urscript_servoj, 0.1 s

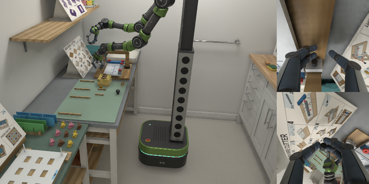R joints 10 29 67 62 -56 120, 759 -190 231, 32 41 -85, -72 -48 -50, 9, tips 0 -14 145, 12 10 146, -12 14 147. L joints -22 24 55 -12 -33 -142, 648 -24 52, 8 -26 -96, 100 6 7, 30, tips 0 24 145, 12 -23 147, -12 -23 147. Torso joints 816. Base. Camera 68 2134 949, 8 -88 -46, -99 -11 3
servoj([0.1686, 0.5129, 1.1635, 1.0836, -0.9851, 2.0970]) # right
rq_move(237) # right
set_thumb([0.000, -0.014, 0.145]) # right
set_index([0.012, 0.010, 0.146]) # right
set_middle([-0.012, 0.014, 0.147]) # right
servoj([-0.3782, 0.4120, 0.9567, -0.2010, -0.5753, -2.4867]) # left
rq_move(194) # left
set_thumb([0.000, 0.024, 0.145]) # left
set_index([0.012, -0.023, 0.147]) # left
set_middle([-0.012, -0.023, 0.147]) # left
set_torso([0.816])
set_base([0.000, 0.000, 0.0000])

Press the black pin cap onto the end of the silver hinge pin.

rq_move(254) # right
set_thumb([0.000, -0.012, 0.145]) # right
set_middle([-0.012, 0.009, 0.146]) # right
servoj([-0.3796, 0.4106, 0.9477, -0.2021, -0.5594, -2.4800]) # left
set_thumb([0.000, 0.025, 0.145]) # left
set_base([0.000, 0.000, -0.0003])
